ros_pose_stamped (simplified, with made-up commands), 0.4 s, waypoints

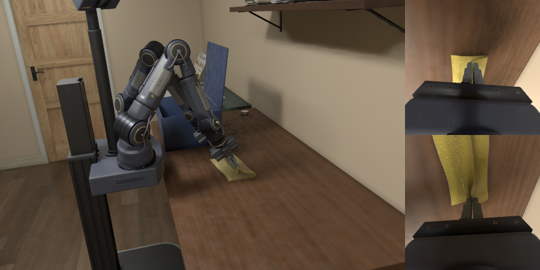R 468 -192 64, 46 4 -89, 88 8 46, 4. L 442 32 69, 47 4 -88, 88 8 47, 3. Base. Camera 71 -1553 711, 18 93 -33, 97 -22 -8
right_pose: {position: {x: 0.4675, y: -0.1922, z: 0.0643}, orientation: {x: 0.657, y: 0.716, z: 0.174, w: 0.161}}
right_gripper: {position: 0.0038}
left_pose: {position: {x: 0.4425, y: 0.0322, z: 0.0689}, orientation: {x: 0.655, y: 0.715, z: 0.180, w: 0.165}}
left_gripper: {position: 0.0028}
base: {forward: 0.0000, left: 0.0000, turn_left: 0.000}

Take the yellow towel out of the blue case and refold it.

right_pose: {position: {x: 0.4479, y: -0.1946, z: 0.0433}, orientation: {x: 0.648, y: 0.707, z: 0.208, w: 0.194}}
right_gripper: {position: 0.0000}
left_pose: {position: {x: 0.4228, y: 0.0310, z: 0.0455}, orientation: {x: 0.647, y: 0.707, z: 0.211, w: 0.192}}
left_gripper: {position: 0.0008}
base: {forward: 0.0000, left: -0.0002, turn_left: 0.000}
